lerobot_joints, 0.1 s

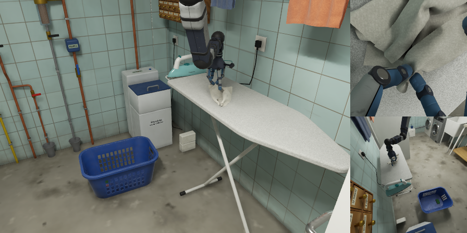R joints -29 25 82 -1 -107 -119, 383 212 935, 0 0 -100, -85 52 0, 0, tips 0 -4 147, 90 0 145, 0 12 146, -89 0 145. Torso joints 667. Base. Camera -662 -754 1466, 54 70 -47, 79 -62 -2
{"j1.pos": -28.9, "j2.pos": 24.7, "j3.pos": 82.4, "j4.pos": -0.6, "j5.pos": -107.1, "j6.pos": -119.2, "grip.pos": 0, "thumb_x.pos": 0.0, "thumb_y.pos": -4.4, "thumb_z.pos": 146.6, "index_x.pos": 89.9, "index_y.pos": -0.3, "index_z.pos": 145.3, "middle_x.pos": 0.4, "middle_y.pos": 11.9, "middle_z.pos": 146.2, "ring_x.pos": -89.4, "ring_y.pos": 0.0, "ring_z.pos": 145.1, "t1.pos": 666.6, "forward.pos": 0.0, "left.pos": 0.0, "turn_left.pos": 0.0}

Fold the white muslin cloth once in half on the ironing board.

{"j1.pos": -29.4, "j2.pos": 24.2, "j3.pos": 79.5, "j4.pos": -0.8, "j5.pos": -103.8, "j6.pos": -118.6, "grip.pos": 0, "thumb_x.pos": 0.0, "thumb_y.pos": 1.5, "thumb_z.pos": 143.2, "index_x.pos": 89.8, "index_y.pos": -0.3, "index_z.pos": 145.3, "middle_x.pos": 0.1, "middle_y.pos": 2.0, "middle_z.pos": 142.0, "ring_x.pos": -89.5, "ring_y.pos": 0.0, "ring_z.pos": 145.1, "t1.pos": 666.6, "forward.pos": 0.0, "left.pos": 0.2, "turn_left.pos": 0.0}
